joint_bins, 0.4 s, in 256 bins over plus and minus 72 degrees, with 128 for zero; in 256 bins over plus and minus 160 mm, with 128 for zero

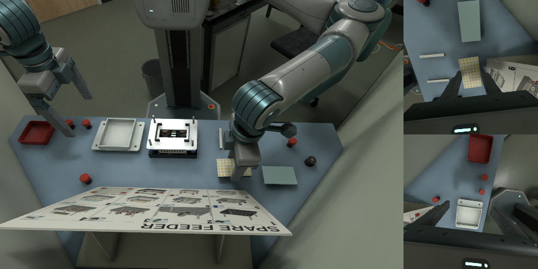R joints 108 45 -107 113 -80 81 -23, 554 -224 128, 0 1 -100, -100 1 0, 128. L joints 90 37 -94 89 -90 85 -34, 670 222 47, 0 0 -100, 100 6 0, 55. Torso joints 624. Base. Camera 921 121 578, -56 1 -83, -1 100 2

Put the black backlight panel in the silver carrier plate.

128 128 128 128 128 128 128 255 135 121 131 140 134 134 146 90 129 128 128 128
